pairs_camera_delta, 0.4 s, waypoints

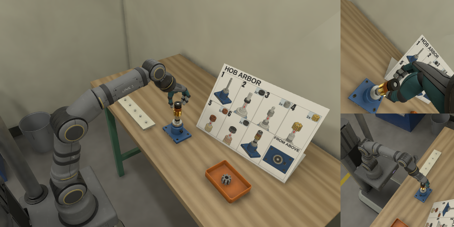R 29 -40 997, -1 76 65, 87 -31 38, 37, tips 13 15 105, 20 64 106, 5 65 105. Base. Camera 781, 1 -76 -65

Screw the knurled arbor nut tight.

position x=+0 y=-1 z=-1 rotation rx=+0.3 ry=-21.6 rz=-18.0 grip=+1 thumb thumb_x=+0 thumb_y=+0 thumb_z=+0 index index_x=+0 index_y=+0 index_z=+0 middle middle_x=+0 middle_y=+1 middle_z=+0
